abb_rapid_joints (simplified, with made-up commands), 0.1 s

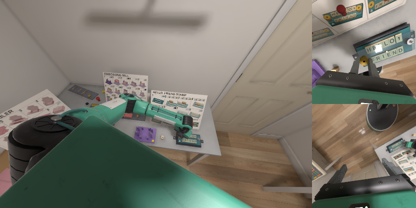R joints 47 77 -24 127 -83 114 -134, 406 -412 494, 0 0 -100, 0 100 0, 110. L joints 51 19 -91 91 52 -78 -115, 470 18 59, 0 0 -100, -21 -98 0, 25. Torso joints 843. Base. Head 29 52. Camera 121 34 827, 54 30 -78, 48 -88 0
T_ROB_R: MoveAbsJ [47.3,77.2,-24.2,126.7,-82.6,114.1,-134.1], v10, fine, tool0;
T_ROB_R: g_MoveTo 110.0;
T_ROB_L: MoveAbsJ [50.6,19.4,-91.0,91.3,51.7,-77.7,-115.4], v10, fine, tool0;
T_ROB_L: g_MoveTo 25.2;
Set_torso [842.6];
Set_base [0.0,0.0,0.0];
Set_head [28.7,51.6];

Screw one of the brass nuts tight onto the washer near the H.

T_ROB_L: MoveAbsJ [51.9,19.5,-92.9,91.4,52.7,-76.6,-123.8], v80, fine, tool0;
T_ROB_L: g_MoveTo 0.0;
Set_base [-0.1,-0.2,0.0];
